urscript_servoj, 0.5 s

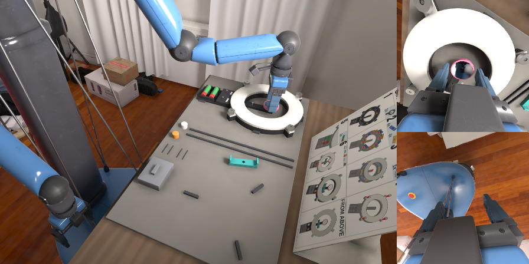R joints -2 -34 86 0 -52 2, 136 -214 554, 0 0 -100, 0 -100 0, 94. L joints 23 24 78 0 -102 -3, 542 410 813, 1 0 -100, 34 -94 0, 64. Torso joints 659. Base. Camera 658 -408 1393, -32 65 -69, 88 47 3
servoj([-0.0336, -0.5918, 1.5005, -0.0001, -0.9089, 0.0338]) # right
rq_move(0) # right
servoj([0.3992, 0.4167, 1.3639, 0.0027, -1.7734, -0.0511]) # left
rq_move(82) # left
set_torso([0.659])
set_base([0.000, 0.000, 0.0000])

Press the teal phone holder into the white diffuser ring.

servoj([0.2503, 0.3590, 1.5301, 0.0018, -1.8820, 0.0977]) # left
rq_move(169) # left
set_base([0.000, 0.000, 0.0001])
